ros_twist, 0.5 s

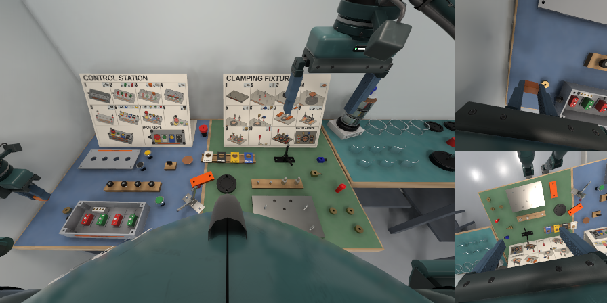R 377 -176 1241, 0 0 -100, 0 100 0, 110. L 334 586 944, 1 0 -100, -3 -100 0, 27. Base. Head 0 50. Camera 106 0 1430, 64 0 -77, 0 -100 0

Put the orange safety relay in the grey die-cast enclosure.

right_twist: {linear: {x: 0.000, y: 0.000, z: 0.000}, angular: {x: 0.00, y: 0.00, z: 0.00}}
right_gripper: {position: 0.110}
left_twist: {linear: {x: -0.027, y: -0.252, z: 0.037}, angular: {x: 0.00, y: 0.00, z: 0.00}}
left_gripper: {position: 0.000}
cmd_vel: {linear: {x: 0.000, y: 0.000}, angular: {z: 0.000}}
head: {pan: 0.00, tilt: 0.00}
